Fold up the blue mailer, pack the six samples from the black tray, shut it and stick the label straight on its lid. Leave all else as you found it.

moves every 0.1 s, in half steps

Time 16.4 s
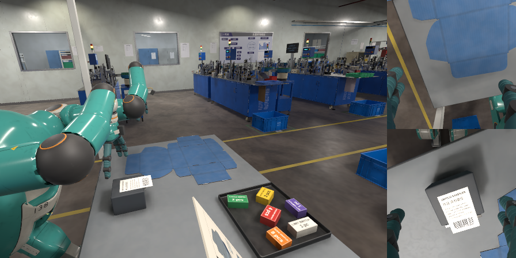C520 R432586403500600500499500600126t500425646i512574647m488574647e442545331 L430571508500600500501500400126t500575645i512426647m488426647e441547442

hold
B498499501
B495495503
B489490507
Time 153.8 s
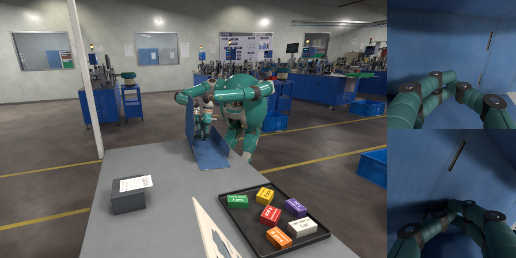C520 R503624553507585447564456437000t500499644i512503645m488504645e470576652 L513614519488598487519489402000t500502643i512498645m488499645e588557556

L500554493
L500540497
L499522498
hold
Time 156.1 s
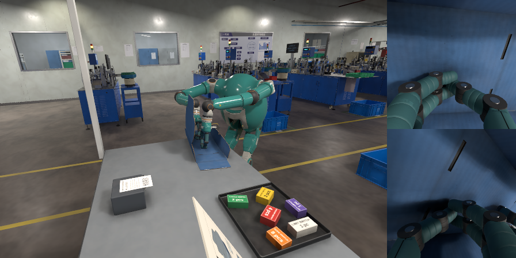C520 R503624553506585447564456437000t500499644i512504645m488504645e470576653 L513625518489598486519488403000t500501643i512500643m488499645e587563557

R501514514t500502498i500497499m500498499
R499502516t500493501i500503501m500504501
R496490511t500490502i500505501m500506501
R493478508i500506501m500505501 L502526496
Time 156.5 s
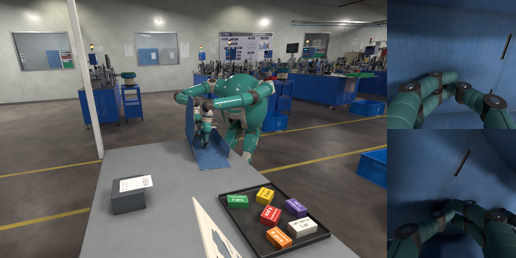C520 R503623556506586449564458436000t500494645i512506646m488507646e469575654 L513625518489598486519488403000t500501643i512500643m488499645e587563557

R494476505
R497488502i500502500
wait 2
R498502497
hold
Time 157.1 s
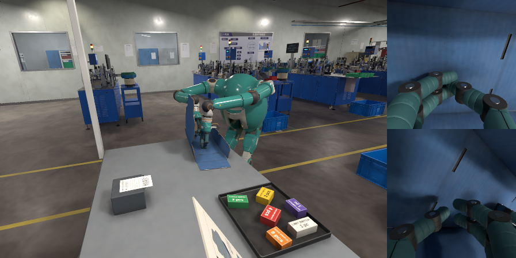C520 R503620558506586449565458436004t500489646i512510647m488510647e468573655 L513625518489598486519488403000t500501643i512500643m488499645e587563557

R498504497
R496506495
hold
hold
hold
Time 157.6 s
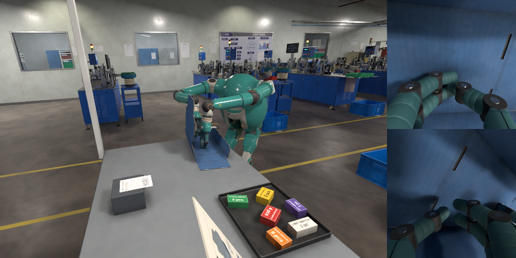C520 R502620557506586449565458436004t500489646i512510647m488510647e468573655 L513625518489598486519488403000t500501643i512500643m488499645e587563557

R498500501499504496500
R496498508496508491500
R492494516492516486500
R491494524490520480500
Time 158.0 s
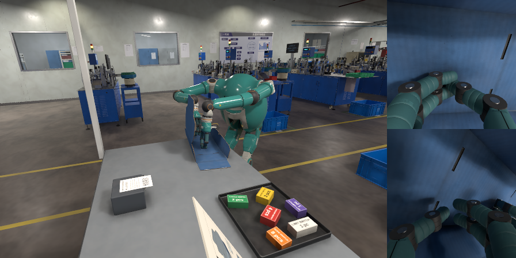C520 R502619559508584446558452434004t500489646i512510647m488510647e467574659 L513625518489598486519488403000t500501643i512500643m488499645e587563557

R490494527489522478500
R489498528489522478500
R488500531489522478500
R488502534489522478500
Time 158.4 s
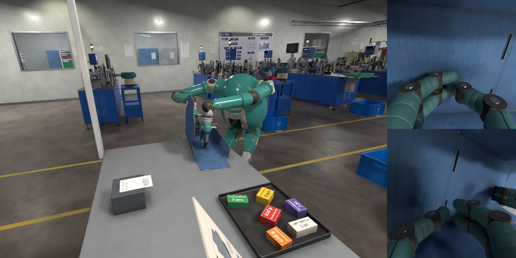C520 R500617566511577438537439431004t500489646i512510647m488510647e462578670 L513625518489598486519488403000t500501643i512500643m488499645e587563557

R489502536489522478500
R487504537487520480500e489508566
R477508542485514484500
R465510546486508488500 L500528497
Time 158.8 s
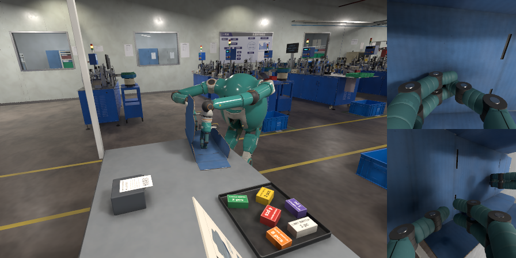C520 R497617575512569429518428433004t500489646i512510647m488510647e460579685 L513625518489598486519488403000t500501643i512500643m488499645e587563557

R455514546486504491500
R447516539484504492500
R444516522487502492500
R442514503491502494500
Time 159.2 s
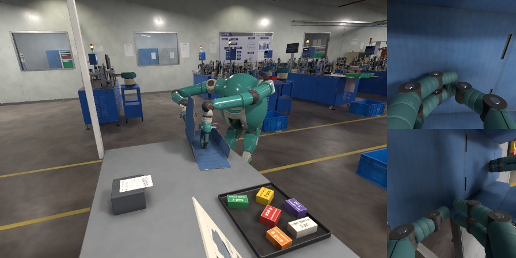C520 R487620583514560421511420441004t500489646i512510647m488510647e459578701 L513625518489598486519488403000t500501643i512500643m488499645e587563557

R436514488495502496500 Li500513494
R437512479
R457510469
R483510463
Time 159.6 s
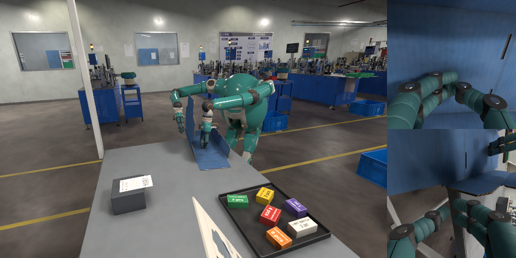C520 R475621580514558420510418443004t500489646i512510647m488510647e459577700 L513625518489598486519488403000t500501643i512500643m488499645e587563557

R499508461
R505506464
R504504475
hold
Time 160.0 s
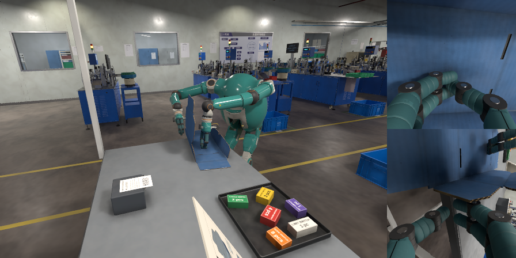C520 R476622573514558420510418443004t500489646i512510647m488510647e459580693 L513625518489598486519488403000t500501643i512500643m488499645e587563557

hold
hold
R509506498500500500500
R518506501498500501500
